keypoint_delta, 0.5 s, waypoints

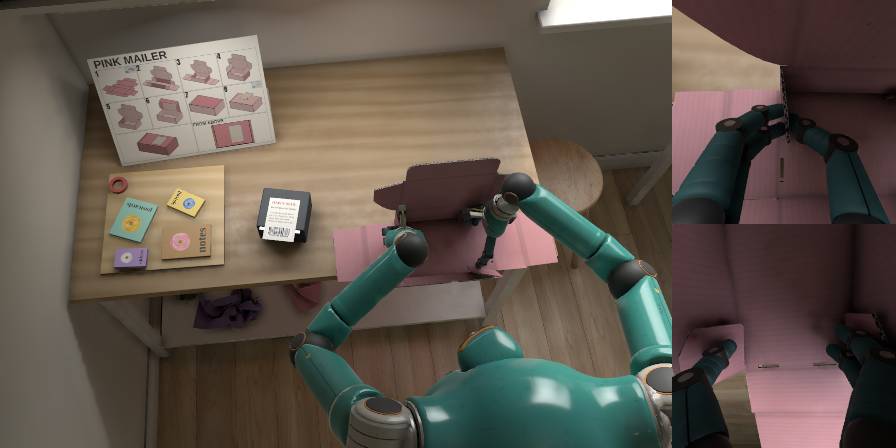R 303 1446 649, -23 97 -8, -5 7 100, 105, tips 0 -63 145, 12 63 146, -12 56 147. L 118 1433 667, -3 83 55, 100 0 5, 0, tips 0 9 144, 12 -6 146, -12 -3 146. Base. Camera 2286, -2 90 44, 100 3 0

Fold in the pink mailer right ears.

R506499509499493509505504460t500515501i500486501m500491500 L500509500499502497499501497t500472482i500522488m500526483 B500500500
